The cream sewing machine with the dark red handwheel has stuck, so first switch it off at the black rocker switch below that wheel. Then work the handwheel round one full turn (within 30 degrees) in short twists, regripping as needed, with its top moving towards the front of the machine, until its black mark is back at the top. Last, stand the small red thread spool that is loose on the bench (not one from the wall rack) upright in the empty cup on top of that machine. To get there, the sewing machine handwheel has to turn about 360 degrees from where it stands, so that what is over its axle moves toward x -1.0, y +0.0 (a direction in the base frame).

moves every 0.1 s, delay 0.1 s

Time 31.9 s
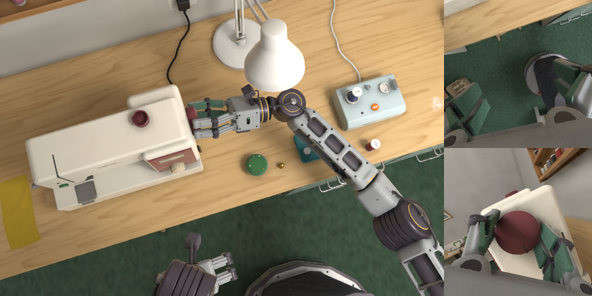C579 R483742317403488481478567571070e609757254 L487721229500600500596500529112e455676134

hold
R502497498
R502497498499500500500
R502498498497500499500
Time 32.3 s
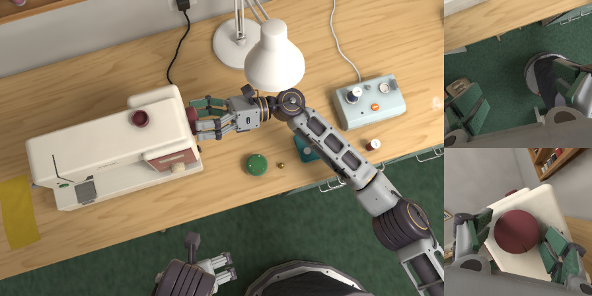C579 R483742317403488480477567571090e608757254 L487721229500600500596500530112e455676134

R502498498494500499500
R503498498492500498500
R503498498490500497500
R502497499488500496500
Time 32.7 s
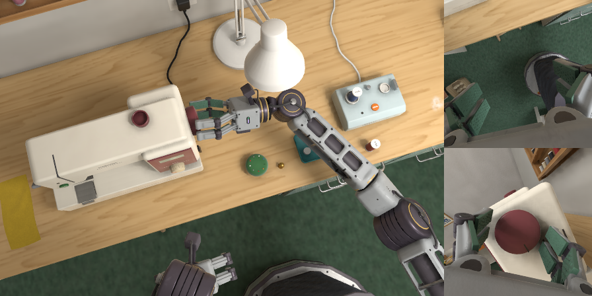C579 R483742317402489481479572566090e609757255 L487721229500600500596500529112e455676134

R501497499487500496500
R501498498486500496500
R502499498485500496500
R502498499483500495500
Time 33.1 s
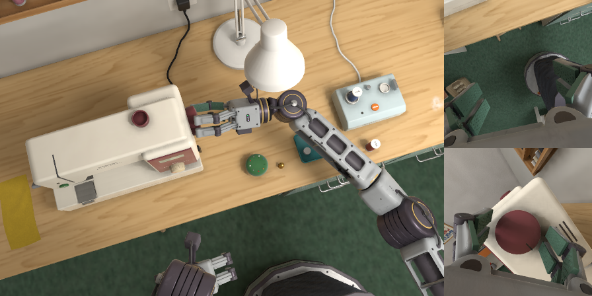C579 R483742317402492483484584551090e612757256 L487721229500600500596500529112e455676134

R502497499483500495500
R502498499482500495500
R502498498481500495500
R502498499481500494500
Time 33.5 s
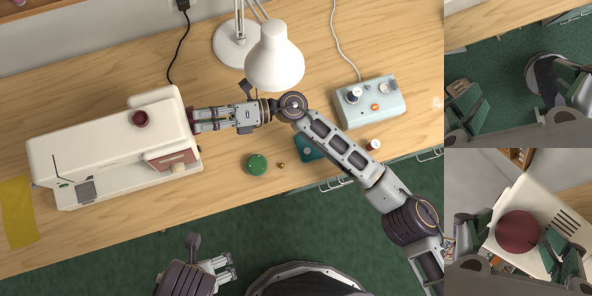C579 R483742317401495485491595529090e614756257 L487721229500600500596500529112e455676134

R501498499481500494500
R501498499481500494500
R501498499481500495500
R502498499481500495500
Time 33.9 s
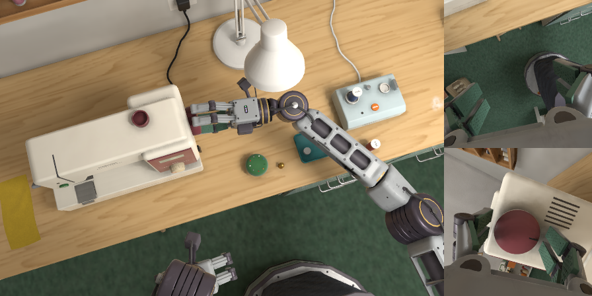C579 R483742317401500485499600501090e615753258 L487721229500600500596500529112e455676134

R502499498481500494500
R502498498482500494500
R502497498483500495500
R502498499483500495500
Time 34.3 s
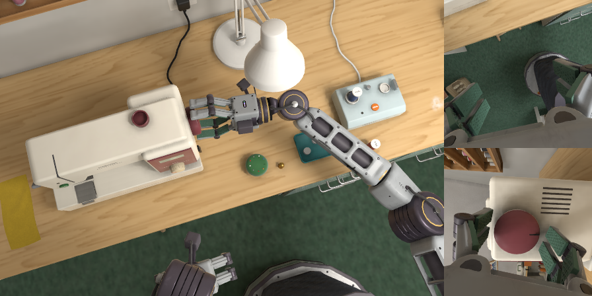C579 R483742317401504485508596474090e616750258 L487721229500600500596500529112e455676134

R502498499484500495500
R502497499485500496500
R501497499487500496500
R501498499488499496500
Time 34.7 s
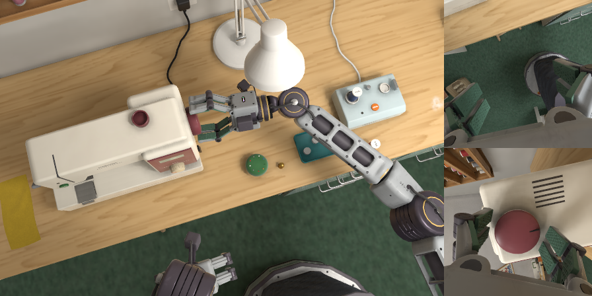C579 R484742317402507484514587452090e616747259 L487721229500600500596500529112e455676134

R501497499489500497500
R502498499491500498500
R502499499493500498500
hold
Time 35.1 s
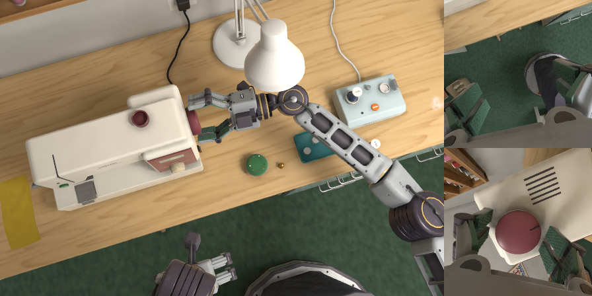C579 R483742317402509482519577439090e614745258 L487721229500600500596500529112e455676134

R501498498
R501498498500500500500
hold
R502498499500500500471
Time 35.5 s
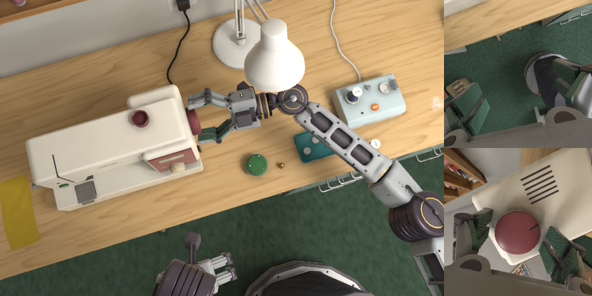C579 R483742317402510482520575436090e613744258 L487721229500600500596500529112e455676134

hold
hold
hold
hold
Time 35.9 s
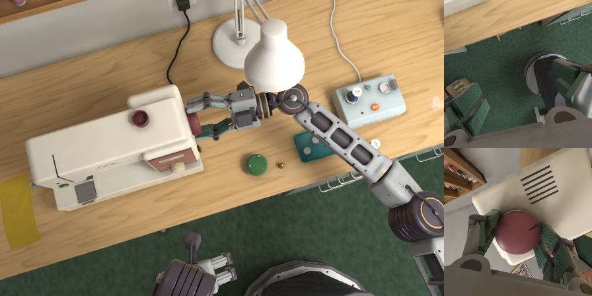C579 R483742317402510481520575436070e613744258 L487721229500600500596500529112e455676134

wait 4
R501498498503500501500
R501498498506500502500
R502498498509500503500
R502498498510500503500
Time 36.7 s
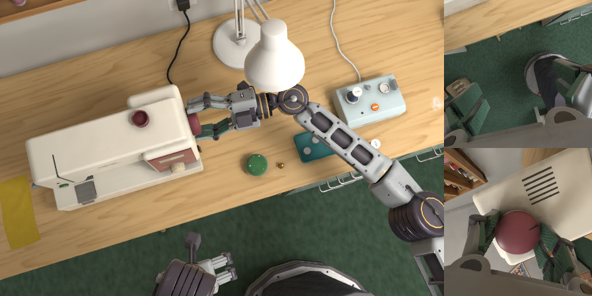C579 R483742317402510482519577439070e614745258 L487721229500600500596500529112e455676134

R502498498512500504500
R501498498513500504500
R501497498514500505500
R501497498516500505500
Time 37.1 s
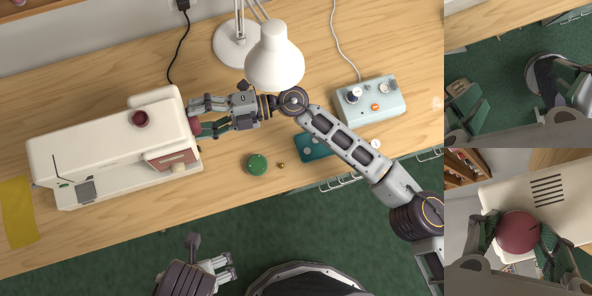C579 R483742317402508483515587453070e615747259 L487721229500600500596500529112e455676134

R501497498517500505500
R501497498517500505500
R501498498518500506500
R501498498519500506500
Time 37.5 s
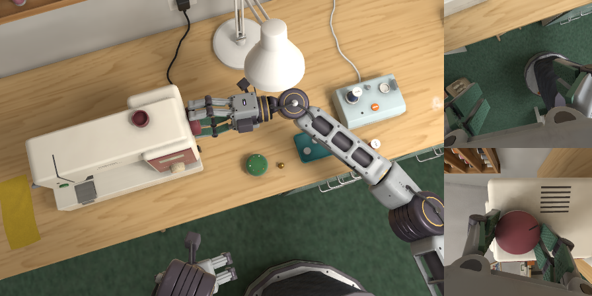C579 R483742317401504485508596475070e616750258 L487721229500600500596500529112e455676134

R501499498519500506500
R501499497519500506500
R501499497519500506500
R501499497519500506500
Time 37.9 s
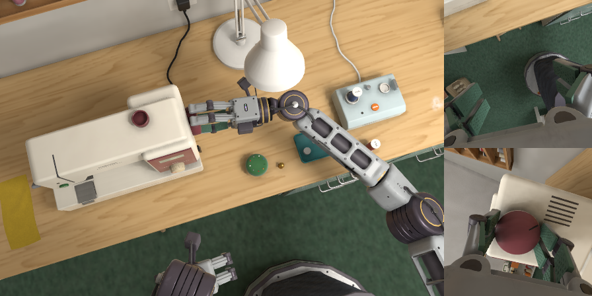C579 R483742317401500486499600502070e615753258 L487721229500600500596500529112e455676134

R501499497519499506500
R502499497519499506500
R502499497518500506500
R502499497518500506500
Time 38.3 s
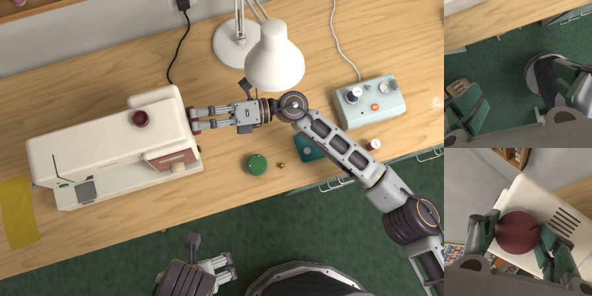C579 R483742317401495485491595529070e614756257 L487721229500600500596500529112e455676134

R501499497517499505500
R501499497516499505500
R501499497515499504500
R501500497514499504500
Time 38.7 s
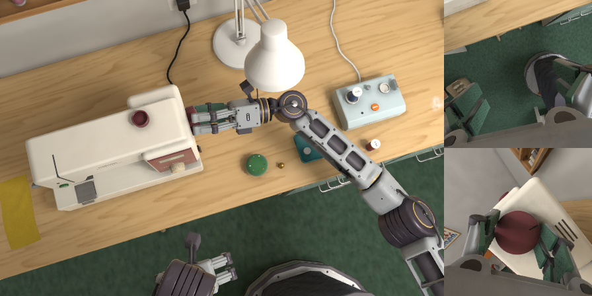C579 R483742317402491483484584552070e612757255 L487721229500600500596500529112e455676134

R501500497512499504500
R501500498511500503500
R502500498509500503500
R502500498507500502500
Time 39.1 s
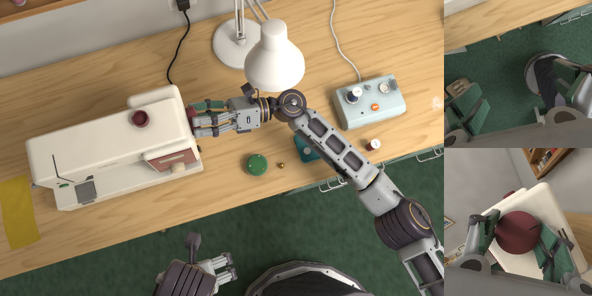C579 R483742317402489482479572566070e609758255 L487721229500600500596500529112e455676134

R502500498504499501500
hold
hold
hold
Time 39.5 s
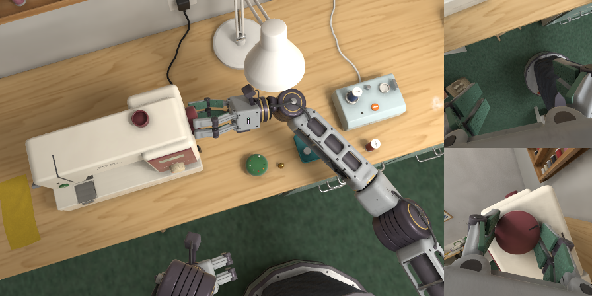C579 R483742317403488481478566571070e608757254 L487721229500600500596500529112e455676134

R502500498500499500520
hold
hold
hold
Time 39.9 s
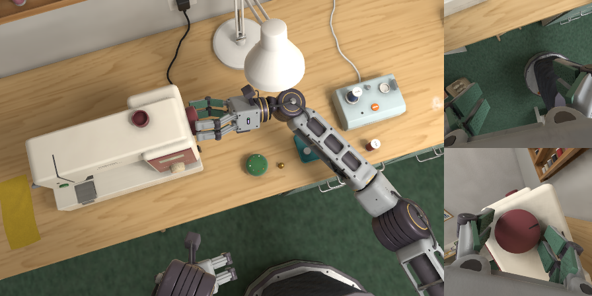C579 R483742317403488480477566571090e608757254 L487721229500600500596500529112e455676134

R502498498498500499500
R502498498495500499500
R502498498493500498500
R502497498491500497500
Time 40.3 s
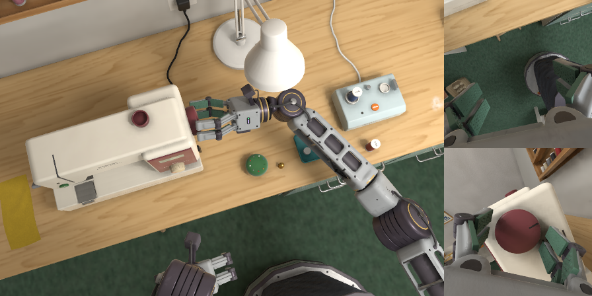C579 R483742317403488481478570568090e609758254 L487721229500600500596500529112e455676134

R502497498489500497500
R502498499487500496500
R501498499486500496500
R502497499485500496500
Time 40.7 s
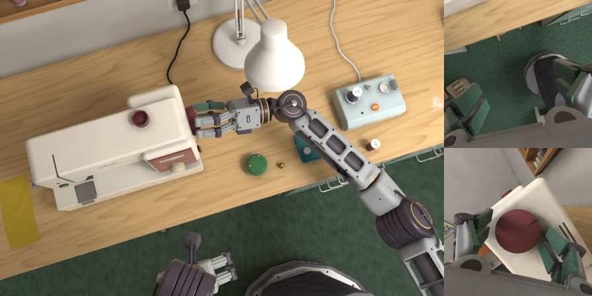C579 R483742317402491482482581555090e611758255 L487721229500600500596500529112e455676134

R502498499484500495500
R502497498484500495500
R501498498483500495500
R502499499482500495500
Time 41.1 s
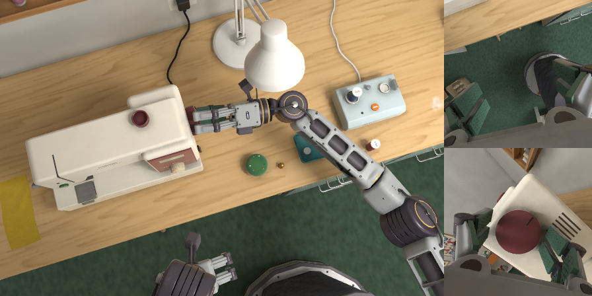C579 R483742317401494484489593535090e613757256 L487721229500600500596500529112e455676134

R502499499481500494500e503490503
R502498499481500494500
R501497499481500494500
R501498499481500495500
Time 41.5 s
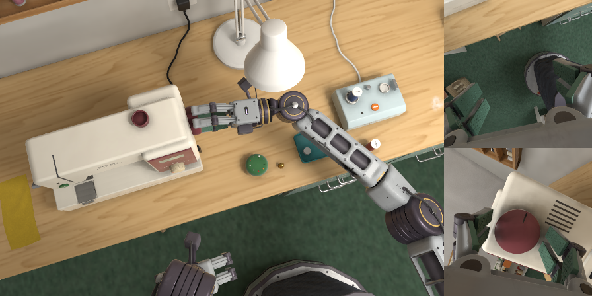C579 R483742317401498485497600508090e615754258 L487721229500600500596500529112e455676134

R502498499481500495500
R502499498481500494500
R502497498481500494500
R501498498482500495500
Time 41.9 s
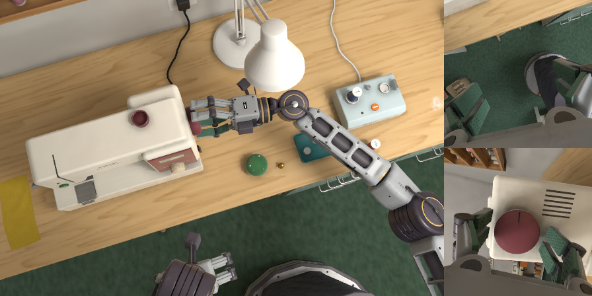C579 R483742317401503485506598481090e616751258 L487721229500600500596500529112e455676134

R501498499483500495500
R501498499484500495500
R502497499485500495500
R502499498486500496500
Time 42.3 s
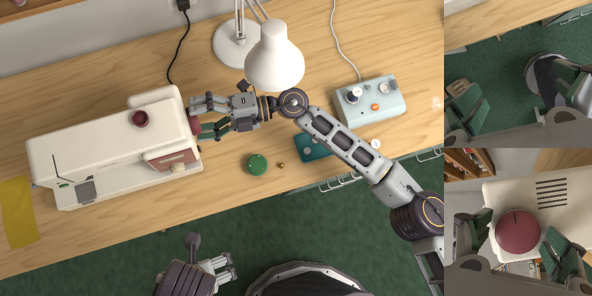C579 R483742317402507484513589457090e616747259 L487721229500600500596500529112e455676134

R502497498487500496500
R502498499488500496500
R502498499490500497500
R502499499492500498500
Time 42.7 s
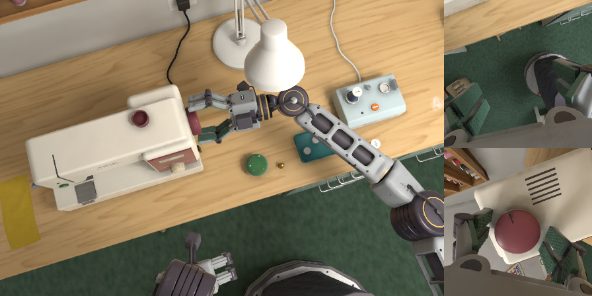C579 R483742317402509482518579441090e615745259 L487721229500600500596500529112e455676134

R501498499494500499500
hold
hold
hold
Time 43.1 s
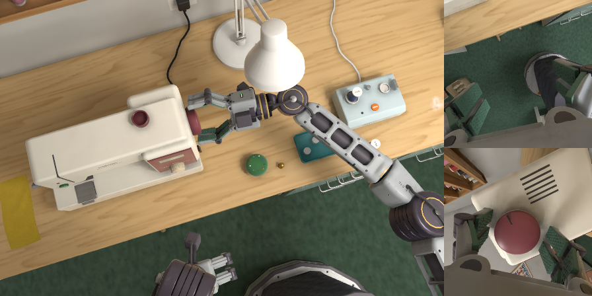C579 R483742317402510482519574436090e614744259 L487721229500600500596500529112e455676134

hold
hold
R503498498
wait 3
R501498499500500500471
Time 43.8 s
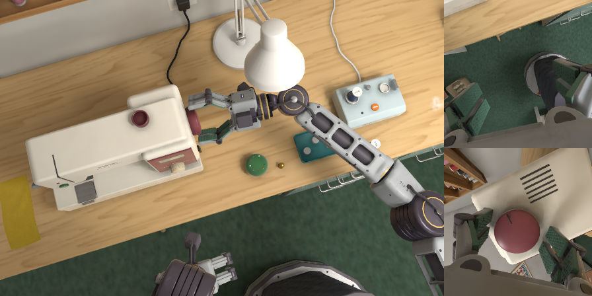C579 R484742317402510482519575436090e615744259 L487721229500600500596500529112e455676134

hold
hold
hold
hold
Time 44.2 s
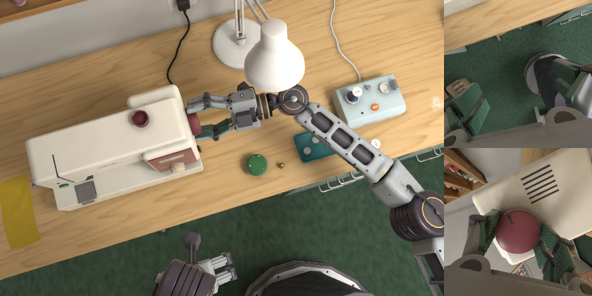C579 R483742317402510482519574436069e614744259 L487721229500600500596500529112e455676134

hold
R502499498503500501500
R502499498506500501500
R502499498509500502500
R502499498510499503500
